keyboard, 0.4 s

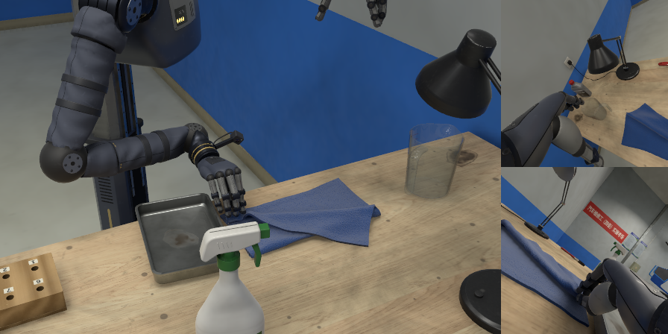R -25 707 1018, 31 76 -57, 36 -65 -67, 0, tips 14 35 124, 21 49 125, 4 48 125, -12 47 122, -27 49 109. L 199 329 1150, 0 100 0, -95 0 32, 96, tips 15 12 123, 21 -106 124, 4 -106 125, -13 -107 122, -28 -104 102. Camera 1640, 0 51 86, 100 0 0

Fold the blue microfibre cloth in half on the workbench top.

R> z27 thumb -1 -24 5 index 1 28 4 middle 0 22 2 ring 1 16 0 little -1 19 1
